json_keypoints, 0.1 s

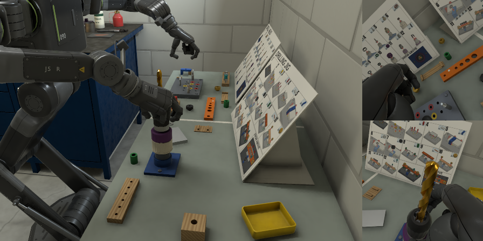R 434 -256 968, -4 47 -88, 100 7 -1, 53, tips 15 13 125, 23 80 126, 6 80 125, -10 41 63, -21 39 57. L 431 273 971, 0 -1 -100, -100 0 0, 33, tips 15 -14 108, 16 -80 109, 6 -44 74, -10 -41 66, -22 -40 60. Base. Camera 595 -978 1334, -13 88 -46, 99 14 -1
{"right": {"points": [438.6, -311.8, 1073.9, 397.8, -258.2, 968.3, 470.1, -252.9, 967.9], "thumb": [14.9, 12.6, 124.6], "index": [23.4, 80.4, 125.8], "middle": [6.1, 80.0, 125.0], "ring": [-9.9, 41.5, 63.4], "little": [-21.4, 39.3, 57.0]}, "left": {"points": [431.4, 273.3, 1091.3, 405.1, 272.7, 971.4, 457.6, 272.6, 971.3], "thumb": [15.2, -14.1, 107.8], "index": [16.1, -79.8, 108.8], "middle": [6.3, -43.6, 74.3], "ring": [-9.9, -40.7, 65.6], "little": [-21.6, -39.5, 59.7]}, "base": [0.0, 0.0, 0.000]}

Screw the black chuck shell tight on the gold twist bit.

{"right": {"points": [454.2, -309.1, 1074.2, 400.8, -267.8, 968.5, 469.3, -243.9, 968.1], "thumb": [14.8, 12.0, 124.6], "index": [23.4, 80.6, 125.8], "ring": [-9.9, 41.2, 64.7], "little": [-21.4, 39.3, 59.0]}, "left": {"points": [431.1, 273.2, 1091.4, 404.7, 272.4, 971.5, 457.5, 272.4, 971.4], "thumb": [15.2, -14.0, 107.8], "index": [16.1, -79.9, 108.8], "middle": [6.3, -44.1, 74.6], "ring": [-9.9, -40.7, 65.0], "little": [-21.5, -39.5, 59.8]}, "base": [0.0, -0.1, 0.000]}
